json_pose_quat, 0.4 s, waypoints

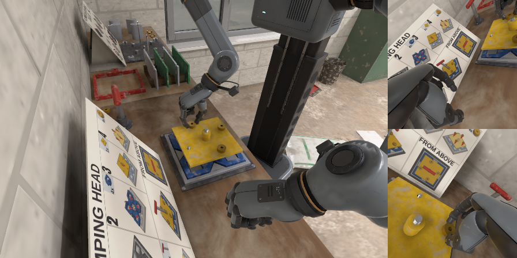R 535 -12 862, 1 0 -100, 88 -47 1, 9, tips 12 29 123, 25 64 125, 6 45 64, -14 43 57. L 686 328 915, 0 0 -100, -57 82 0, 24, tips 17 -19 124, 26 -74 125, 6 -44 75, -13 -41 66. Camera 906 402 1324, -51 -55 -66, -75 66 2
{"right": {"position": [0.535, -0.012, 0.862], "rotation": [0.001, 0.857, 0.515, 0.003], "gripper": 0.009, "thumb": [0.012, 0.029, 0.123], "index": [0.025, 0.064, 0.125], "middle": [0.006, 0.045, 0.064], "ring": [-0.014, 0.043, 0.057]}, "left": {"position": [0.686, 0.328, 0.915], "rotation": [0.001, 0.299, -0.954, -0.001], "gripper": 0.024, "thumb": [0.017, -0.019, 0.124], "index": [0.026, -0.074, 0.125], "middle": [0.006, -0.044, 0.075], "ring": [-0.013, -0.041, 0.066]}}

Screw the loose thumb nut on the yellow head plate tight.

{"right": {"position": [0.534, -0.012, 0.862], "rotation": [0.001, 0.860, 0.510, 0.003], "gripper": 0.015, "thumb": [0.013, 0.023, 0.123], "index": [0.026, 0.069, 0.125], "middle": [0.006, 0.045, 0.065], "ring": [-0.013, 0.043, 0.057]}}
